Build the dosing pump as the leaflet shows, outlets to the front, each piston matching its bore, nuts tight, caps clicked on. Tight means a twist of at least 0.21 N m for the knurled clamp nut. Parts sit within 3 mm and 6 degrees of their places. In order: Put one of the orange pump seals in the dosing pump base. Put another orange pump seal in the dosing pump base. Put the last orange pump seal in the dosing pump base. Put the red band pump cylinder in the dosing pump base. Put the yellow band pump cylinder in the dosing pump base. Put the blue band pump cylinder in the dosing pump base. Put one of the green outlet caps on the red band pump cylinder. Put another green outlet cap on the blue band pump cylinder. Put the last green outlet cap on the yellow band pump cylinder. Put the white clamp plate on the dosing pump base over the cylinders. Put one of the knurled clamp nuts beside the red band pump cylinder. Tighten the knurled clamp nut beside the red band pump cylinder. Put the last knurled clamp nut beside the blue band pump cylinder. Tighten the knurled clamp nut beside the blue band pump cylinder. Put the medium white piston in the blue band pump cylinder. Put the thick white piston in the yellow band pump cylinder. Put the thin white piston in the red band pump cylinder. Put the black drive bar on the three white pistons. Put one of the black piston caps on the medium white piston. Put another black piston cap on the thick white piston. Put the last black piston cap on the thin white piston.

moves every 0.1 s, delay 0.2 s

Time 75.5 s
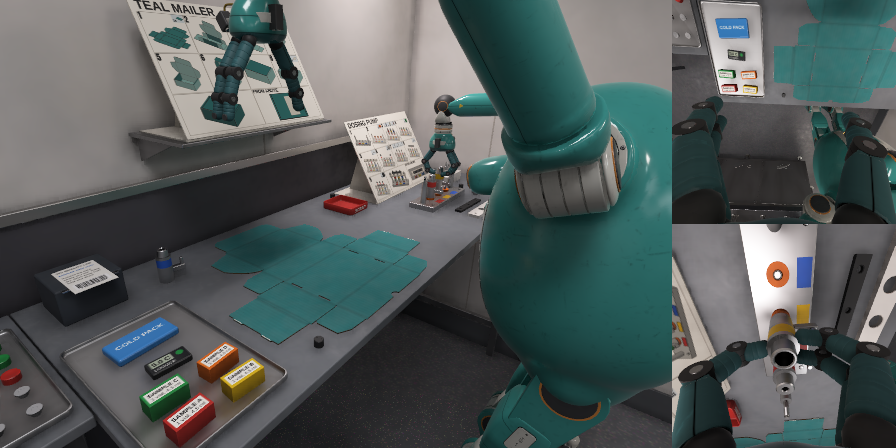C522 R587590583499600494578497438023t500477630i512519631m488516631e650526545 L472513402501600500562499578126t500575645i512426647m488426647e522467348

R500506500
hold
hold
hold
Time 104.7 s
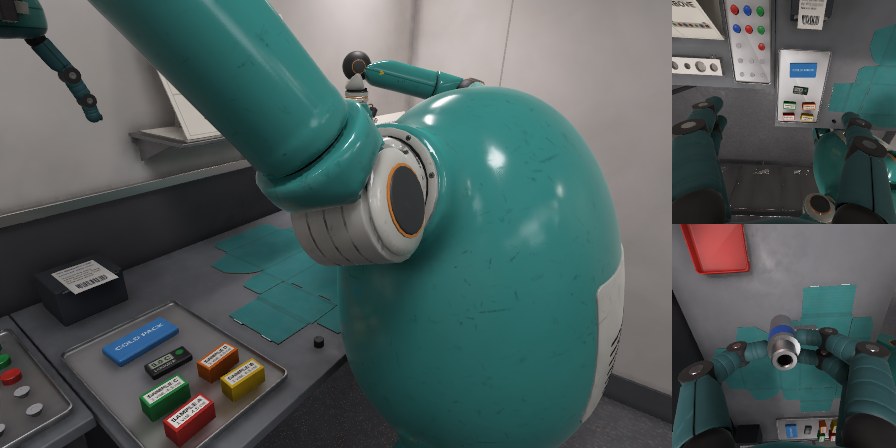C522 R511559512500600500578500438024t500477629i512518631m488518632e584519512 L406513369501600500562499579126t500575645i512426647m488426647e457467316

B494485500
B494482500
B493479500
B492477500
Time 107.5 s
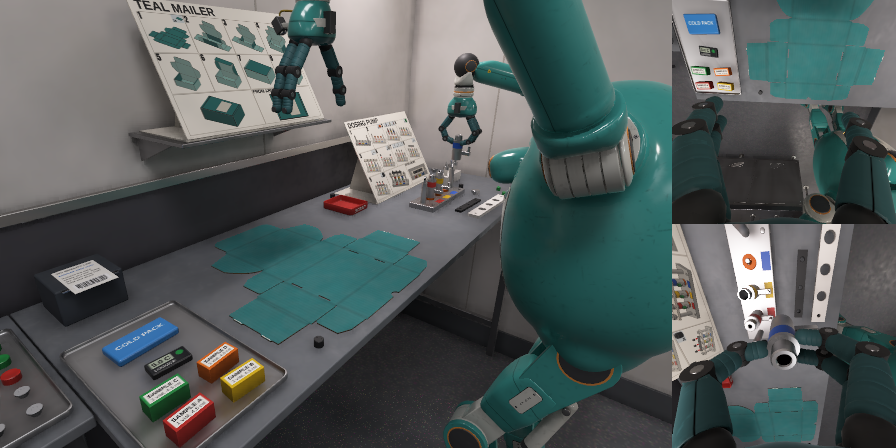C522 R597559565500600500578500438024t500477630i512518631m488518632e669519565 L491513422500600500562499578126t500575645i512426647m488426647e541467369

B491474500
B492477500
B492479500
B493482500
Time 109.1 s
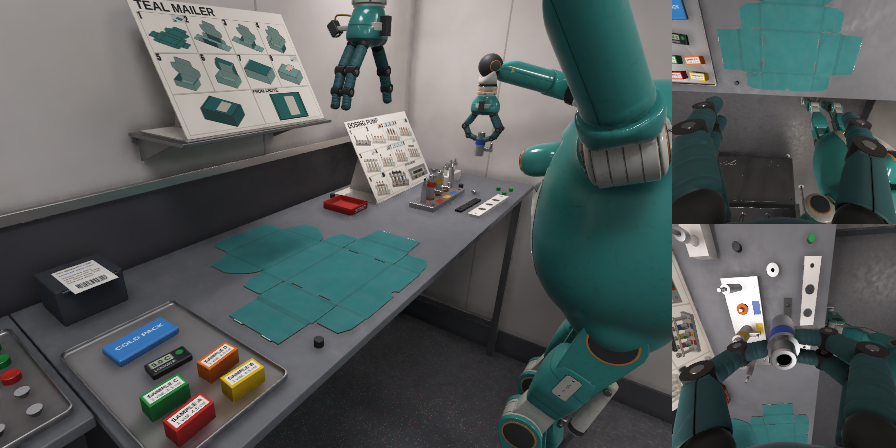C522 R618559579500600500578500438024t500477630i512518631m488518632e691519579 L513513436501600500562499578126t500575645i512426647m488426647e563467382

hold
hold
hold
R493509505
R485521511
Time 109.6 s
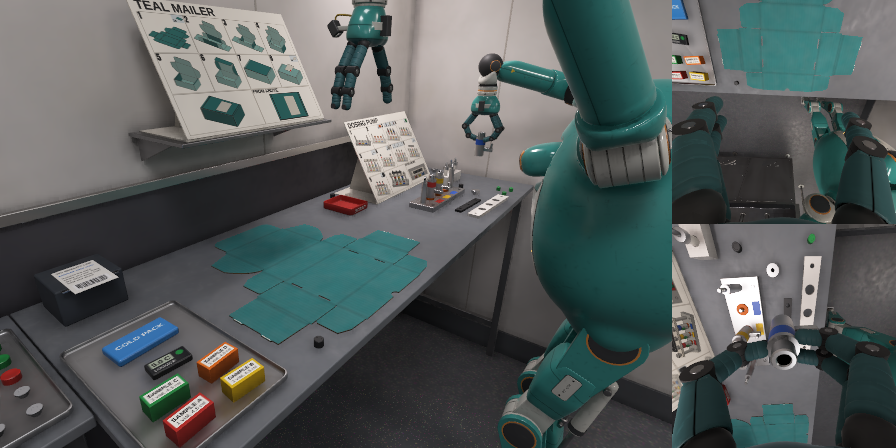C522 R618559579500600500578500438024t500477630i512518631m488518632e691519579 L513513436501600500562499578126t500575645i512426647m488426647e563467382

R478530515
R475534517
R475536517
R476534517
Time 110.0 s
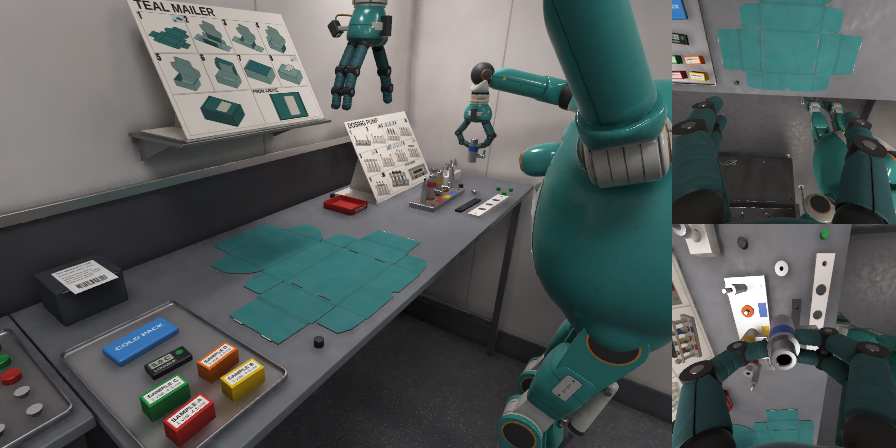C522 R613567583500600500578499438024t500477630i512518631m488518632e686524580 L513513436501600500562499578126t500575645i512426647m488426647e563467382

R480528514
R485521511
R492511506
hold
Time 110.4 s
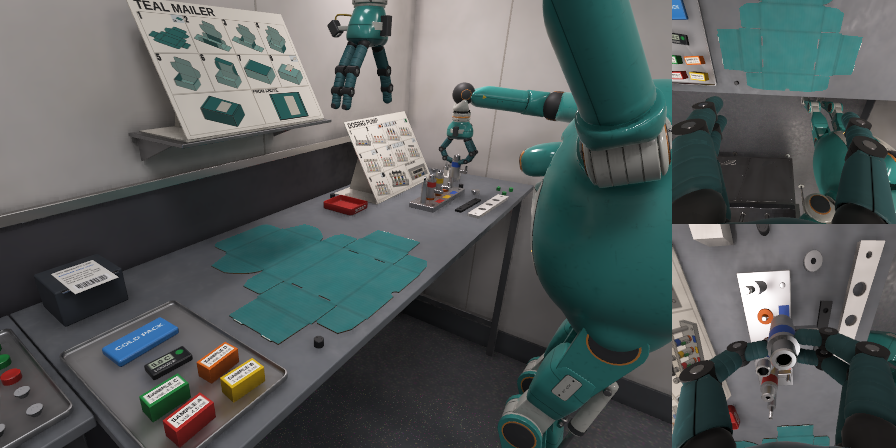C522 R603581590501600499578499438024t500477630i512518631m488517632e676532579 L513513436501600500562499578126t500575645i512426647m488426647e563467382

hold
hold
hold
hold
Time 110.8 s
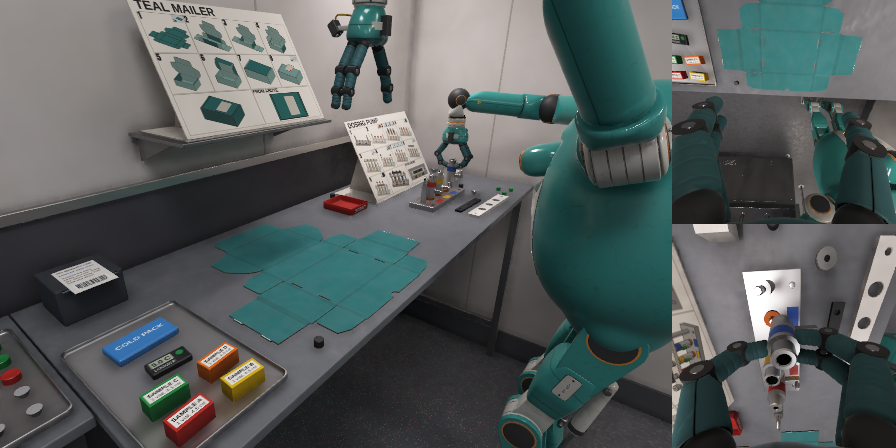C522 R601585592500600500578500438024t500477630i512518631m488517632e674533579 L513513436501600500562499578126t500575645i512426647m488426647e563467382

hold
R499498499
hold
hold
R500498500
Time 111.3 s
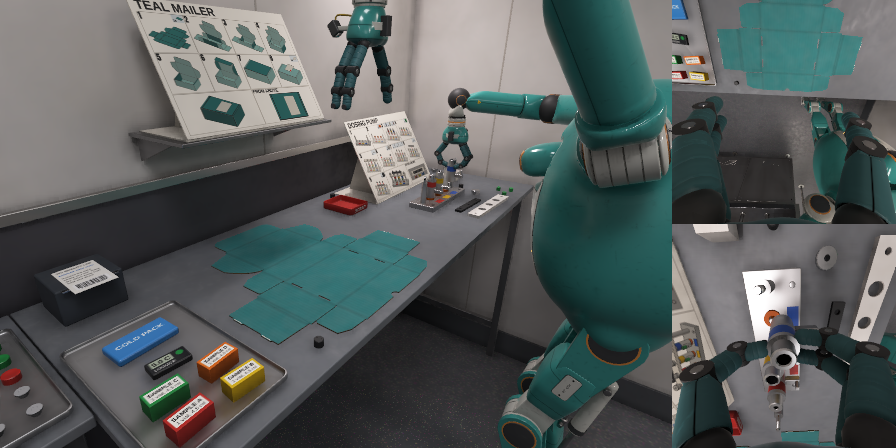C522 R600585592500600500578500438024t500477630i512518631m488517632e674533579 L513513436501600500562499578126t500575645i512426647m488426647e563467382

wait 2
R496503503499500500500
R492507507498500500500
R491509507497500500500
R493508505
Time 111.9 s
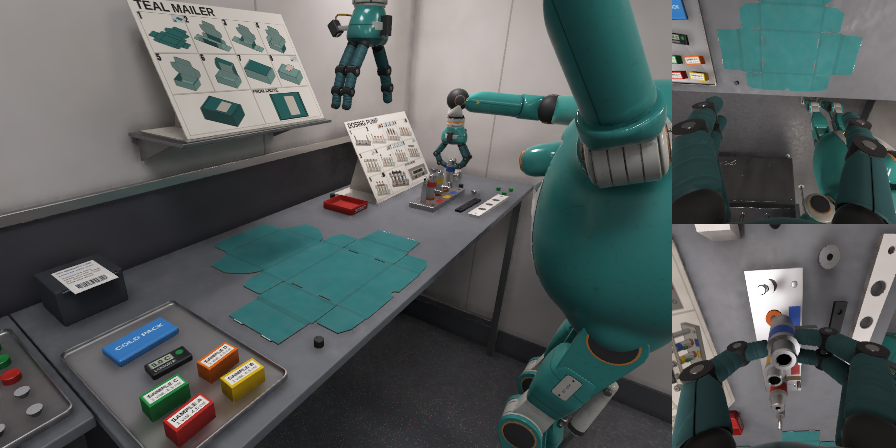C522 R599586593500600499578499438024t500477630i512518631m488517632e673533579 L513513436501600500562499578126t500575645i512426647m488426647e563467382

R496507502499499500500
R499507501
R501509500
R501511500
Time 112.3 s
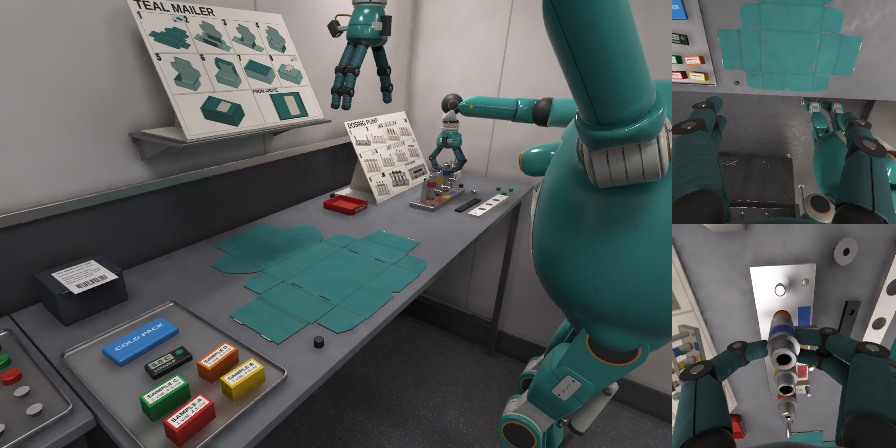C522 R597590594500600496579497438024t500477630i512518631m488517632e669536578 L513513436501600500562499578126t500575645i512426647m488426647e563467382

R500507499
hold
hold
hold
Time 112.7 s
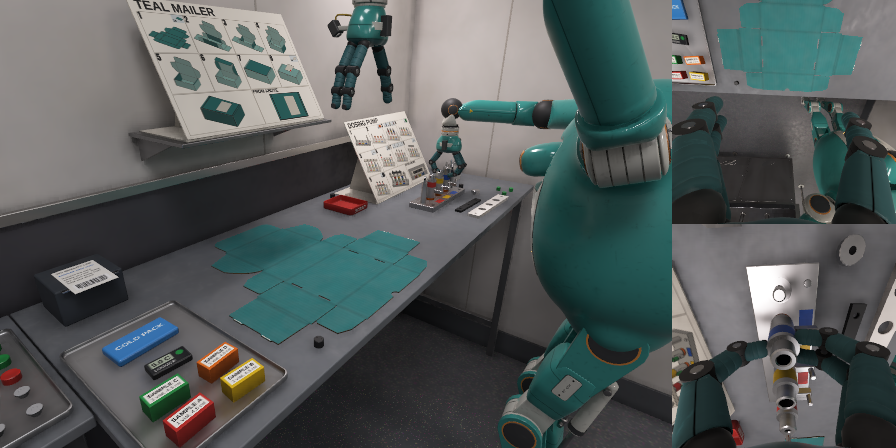C522 R597594594500600496579497438024t500477630i512518631m488517631e670537578 L513513436501600500562499578126t500575645i512426647m488426647e563467382

hold
R500500500t500507497i500494497m500493497
Rt500500501i500499500m500499500
Rt500498500i500501500m500502500
R500498500t500497500i500503500m500503500
R500489500t500496500i500504500m500505500
R500480500t500493499i500509499m500510499
R500485500
R500495500t500498499
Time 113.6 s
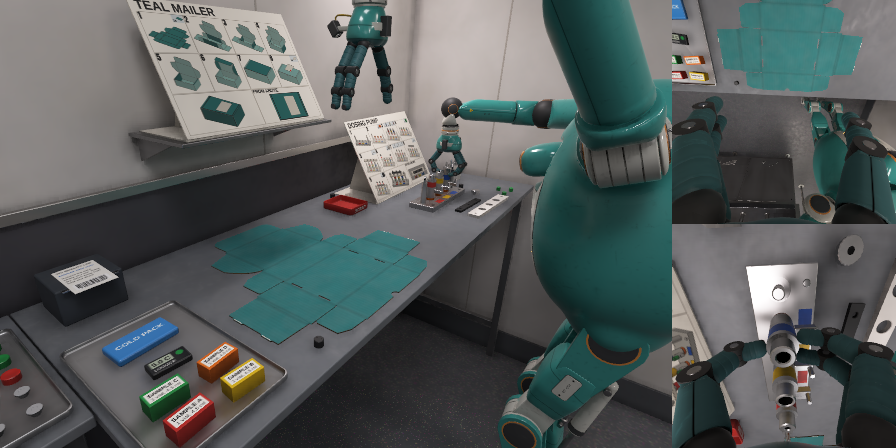C522 R597592594500600496579497438030t500474631i512521631m488520632e669537578 L513513436501600500562499578126t500575645i512426647m488426647e563467382

Ri500502500
hold
hold
hold
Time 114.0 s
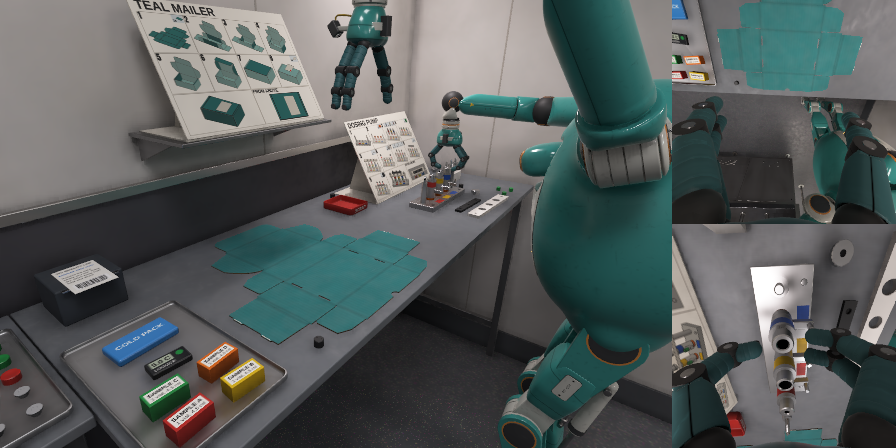C522 R597588594500600496579497438042t500470629i512529631m488528631e669535579 L513513436501600500562499578126t500575645i512426647m488426647e563467382

R504485500
R510473500t500506500i500496500m500496500
R524478501i500495500m500495500
R539493501501501500500i500495500m500495500
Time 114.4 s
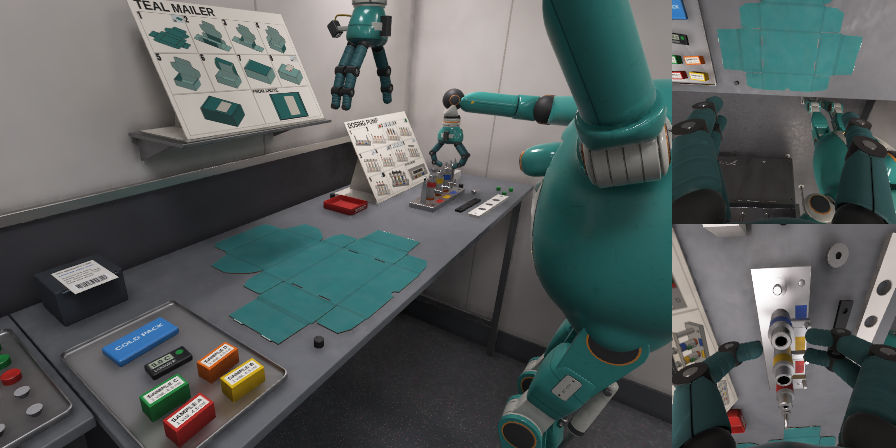C522 R598584594500600496579498438041t500470629i512528631m488529631e670534579 L513513436501600500562499578126t500575645i512426647m488426647e563467382

R547506501t500498500i500499500m500499500
R548514501501500500500t500501499i500498499m500498499
R548517501t500501500i500498500m500498500
R547517501t500502499i500497499m500497499
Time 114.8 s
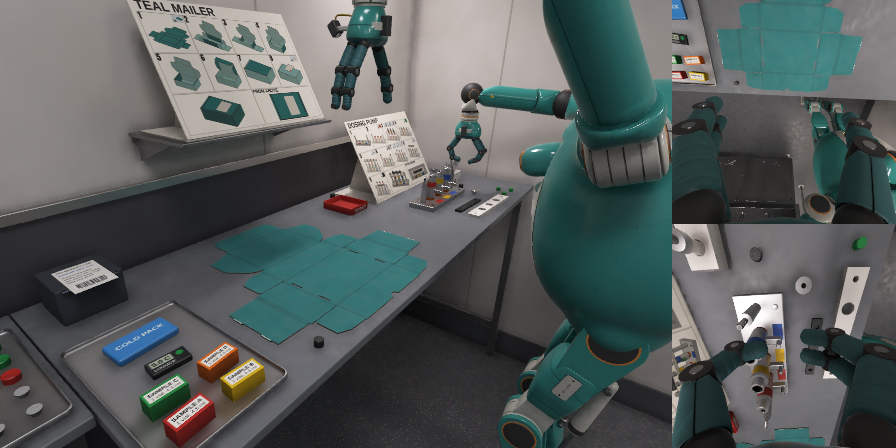C522 R615582595500600498578499438033t500474629i512524631m488524631e685530580 L513513436501600500562499578126t500575645i512426647m488426647e563467382

R547517500500500500500t500507497i500493498m500493498
R547517501t500502500i500499500m500499500
R547517501501500500500t500505499i500496499m500496499
R544517501t500498502i500503501m500503501
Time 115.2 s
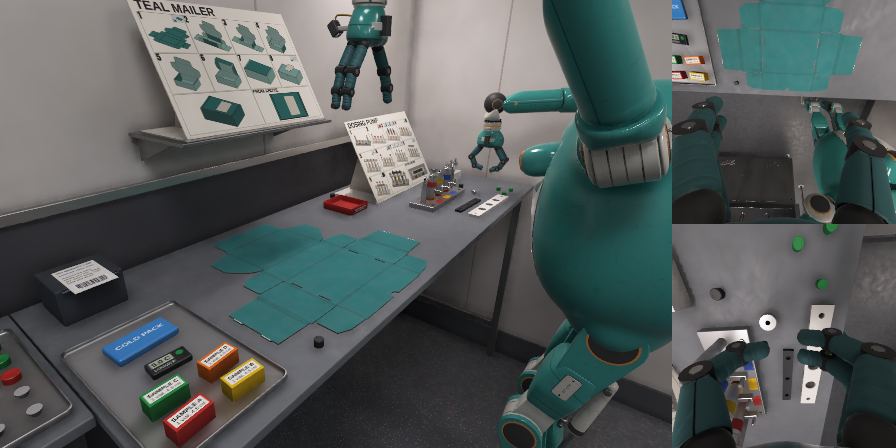C522 R635590595500600499578499438024t500479628i512520629m488520629e705525576 L513513436501600500562499578126t500575645i512426647m488426647e563467382

R532518500
R519519500i500503501m500503501
R508513500
Rt500499500
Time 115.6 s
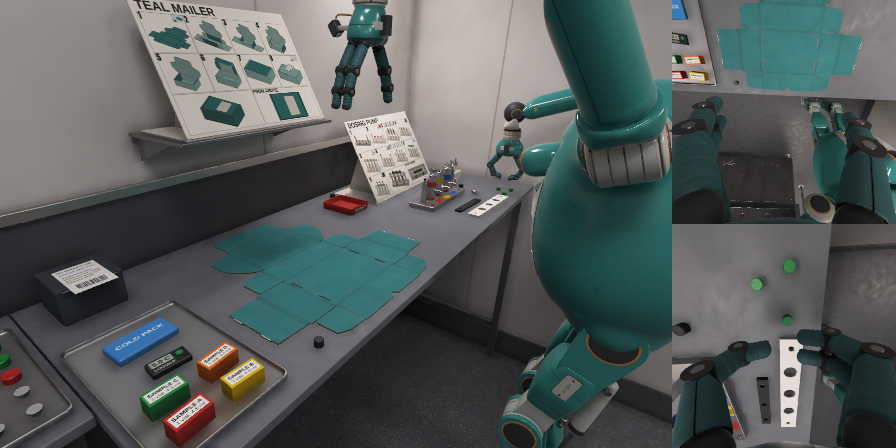C522 R651598595500600500578500438026t500478629i512521630m488521630e718517570 L513513436501600501562499578126t500575645i512426647m488426647e563467382

R500500500
hold
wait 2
R499510501
R499520502
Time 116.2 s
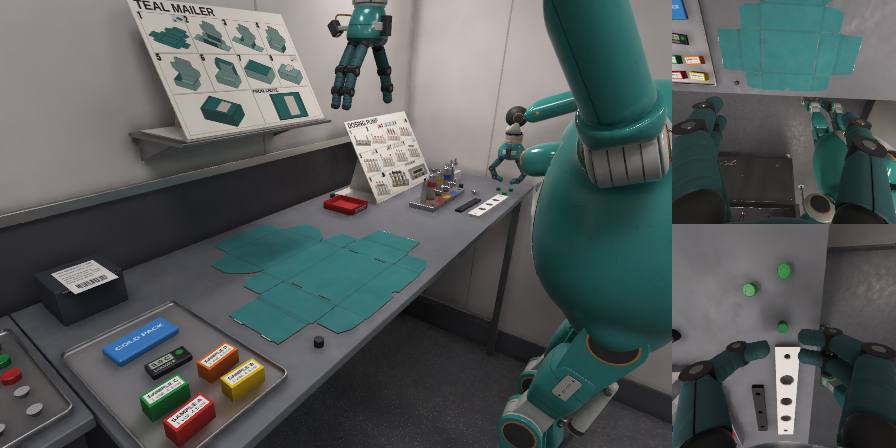C522 R653600595500600500578500438028t500477629i512522630m488522630e719517570 L513513436501600500562499578126t500575645i512426647m488426647e563467382

R500524502
R500521501
R500516500
R499512500t500504500i500496500m500496500
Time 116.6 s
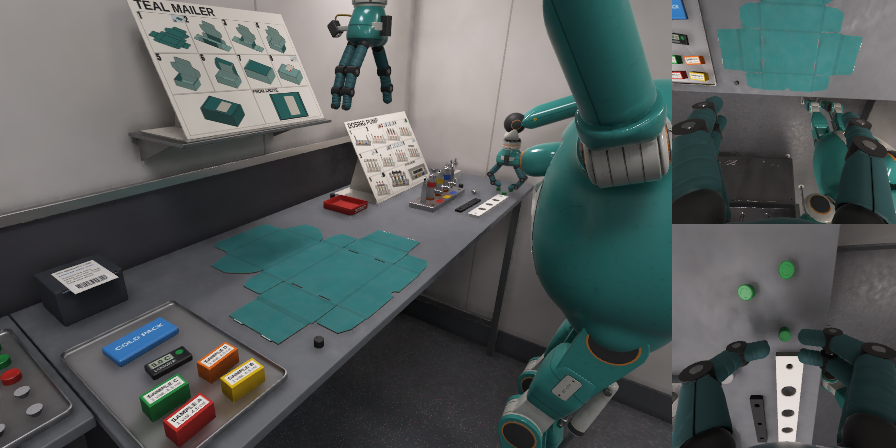C522 R652607596500600500578500438028t500477629i512522630m488522630e718521571 L513513436501600500562499578126t500575645i512426647m488426647e563467382

R500507500t500505500m500495500
R500504500i500495500
Rt500503500i500495500m500495500
R500500500t500502500i500496500m500495500
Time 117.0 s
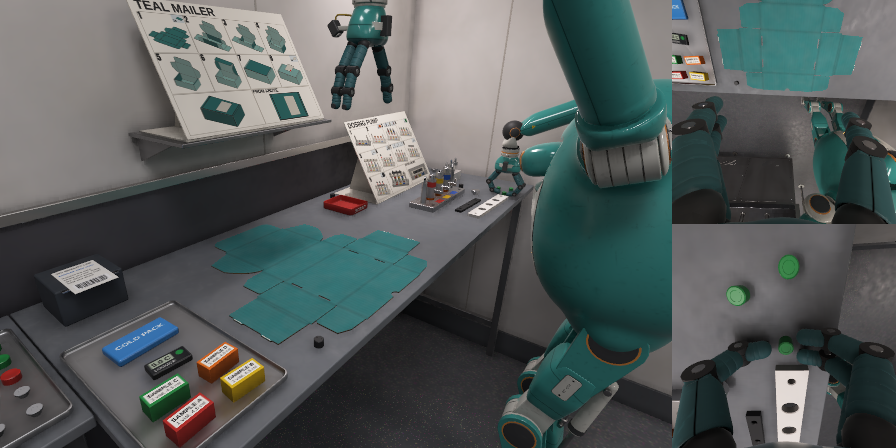C522 R652612596500600500578500438023t500480629i512519630m488519630e717525571 L513513436501600500562499578126t500575645i512426647m488426647e563467382

Rt500502500i500495500m500495500
Rt500503500i500495500m500495500
Rt500504500m500495500
Rt500504500i500495500m500495500
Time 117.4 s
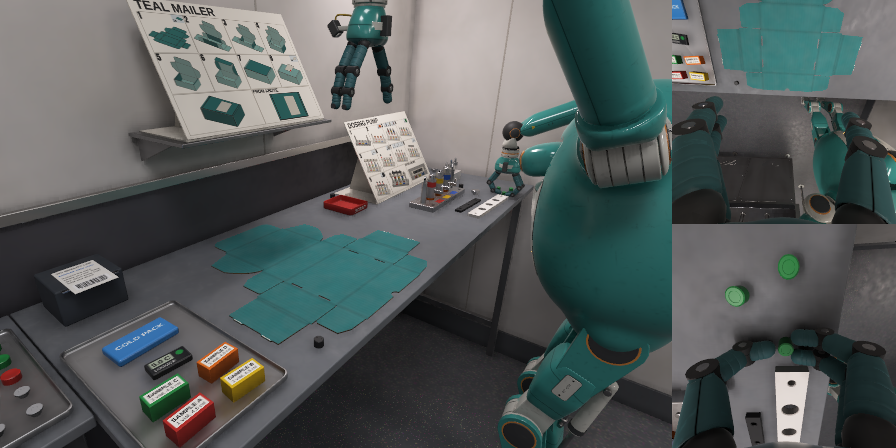C522 R652613596500600500578500438014t500483629i512514630m488514630e717525571 L513513436501600500562499578126t500575645i512426647m488426647e563467382

Rt500504500i500495500m500495500
Rt500499500i500500501m500499500
R500498500t500502498i500499499m500499499
R499489500t500504497i500498498m500497498
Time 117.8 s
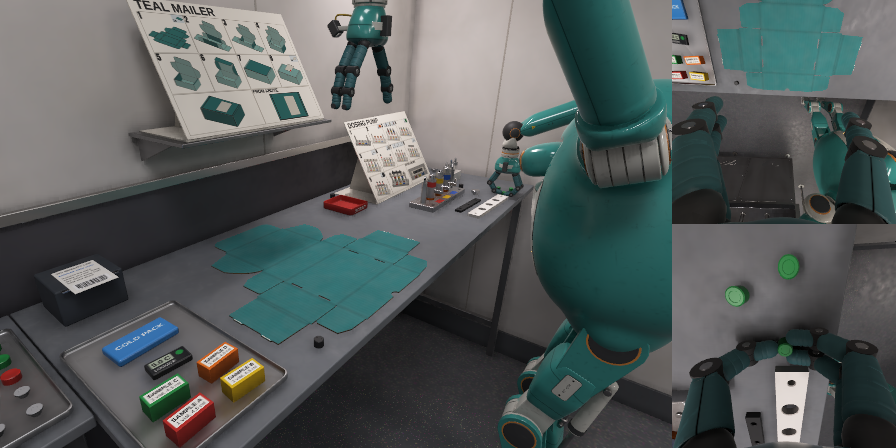C522 R652613596500600500578500438006t500486630i512510631m488509631e717525571 L513513436501600500562499578126t500575645i512426647m488426647e563467382

R498479499t500507496i500496497m500496497
R494476497501503500500t500505497i500496497
R489479494500506500500t500506498i500494498m500495498
R481484492500511500500
